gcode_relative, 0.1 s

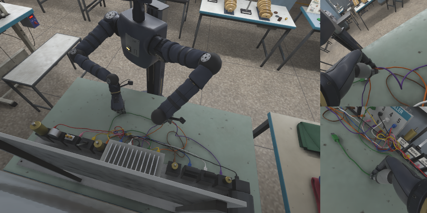R 399 186 15, -12 13 -98, 71 71 0, 0, tips 13 44 125, 17 49 125, 6 45 63, -10 43 56, -22 42 51. L 287 470 89, -7 16 -98, 91 42 0, 0, tips 16 -40 126, 18 -51 126, 7 -44 65, -10 -42 58, -21 -41 52. Base. Camera 684 677 862, -46 -34 -82, -65 76 5

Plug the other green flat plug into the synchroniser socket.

T1 G91 G1 X1.7 Y-5.7 Z0.0
T2 G91 G1 X0.0 Y0.0 Z0.0 A0.0 B0.0 C0.0 S0.3
